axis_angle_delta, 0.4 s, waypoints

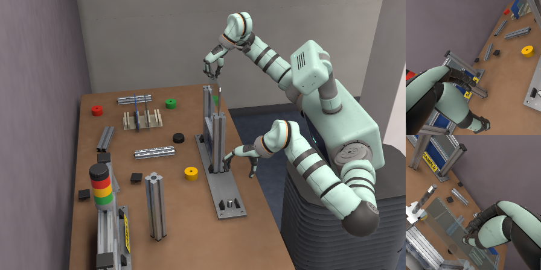R 500 -191 370, -5 -7 -100, 99 9 -6, 0, tips 12 32 105, 18 44 104, 4 43 103. L 502 206 261, 12 -5 -99, -88 45 -13, 59, tips 6 -4 104, 18 -75 105, 3 -76 105. Base. Camera 805 1224 1142, -15 -80 -58, -98 18 0

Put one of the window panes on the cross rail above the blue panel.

right position: 0.0 0.3 -0.7; rotation: -0.81 0.55 -0.22 2.7; thumb: 0.0 1.2 -0.4; index: 0.0 -0.6 -0.2; middle: 0.0 -0.5 -0.3
left position: 0.0 0.0 0.0; gripper: 5.9; index: 0.0 -0.1 0.0; middle: 0.0 0.0 0.0
